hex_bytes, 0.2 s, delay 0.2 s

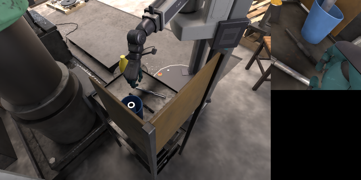R -57 597 500, 12 99 0, -46 6 -89, 1, tips 18 33 104, 19 62 104, 6 37 87, -9 32 78, -18 32 70. Camera 646, -10 79 61, 99 12 0

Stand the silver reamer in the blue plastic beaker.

7ED7FF8917EC7CE7EFD0280F800803800800800800800800800800800800800800
